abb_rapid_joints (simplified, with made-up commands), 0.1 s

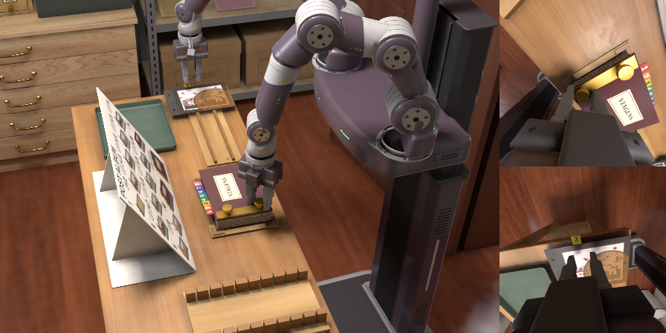R joints 46 45 24 77 1 34 46, 376 -514 925, 0 1 -100, -100 5 0, 28. L joints -19 22 40 101 0 17 62, 370 84 933, -1 1 -100, 69 -73 -1, 33. Torso joints 794. Base. Camera 842 1343 2129, -26 -73 -63, -95 32 2
T_ROB_R: MoveAbsJ [46.0,44.8,24.0,77.2,0.6,34.2,46.2], v10, fine, tool0;
T_ROB_R: g_MoveTo 27.8;
T_ROB_L: MoveAbsJ [-18.7,22.3,40.2,101.1,-0.5,16.7,62.5], v10, fine, tool0;
T_ROB_L: g_MoveTo 33.2;
Set_torso [793.9];
Set_base [0.0,0.0,0.0];

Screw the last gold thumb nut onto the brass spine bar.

T_ROB_L: MoveAbsJ [-18.5,22.4,40.1,101.0,0.3,17.0,88.6], v10, fine, tool0;
Set_base [0.2,0.1,0.0];
